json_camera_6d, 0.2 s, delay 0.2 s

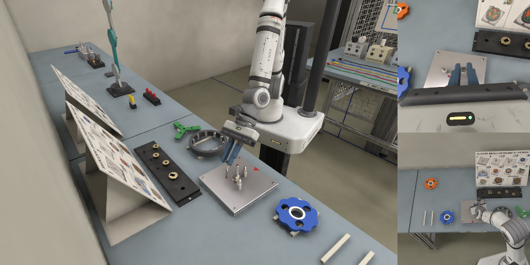R 92 90 785, -43 90 -3, -76 -34 55, 14. Camera 619, -4 -82 -56
{"arm": {"position": [0.092, 0.090, 0.785], "rotation": [-0.489, -0.261, -0.832, -0.762, -0.337, 0.553], "gripper": 0.014}}

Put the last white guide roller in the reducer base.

{"arm": {"position": [0.093, 0.098, 0.790], "rotation": [-0.489, -0.261, -0.832, -0.762, -0.338, 0.553], "gripper": 0.000}}
